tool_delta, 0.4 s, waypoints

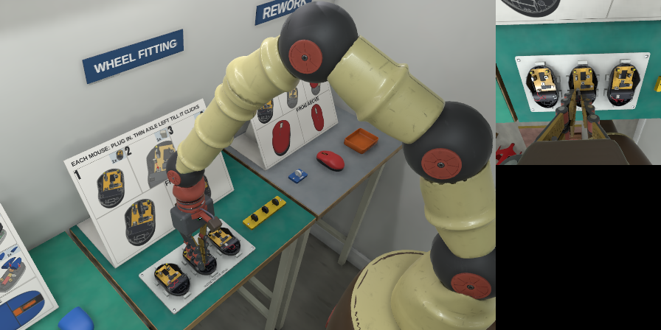R -50 864 614, 13 98 -12, 69 0 73, 10. Base. Camera 910, 5 66 75, 100 -8 0

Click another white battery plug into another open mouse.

R501503501500498494500 B500500500
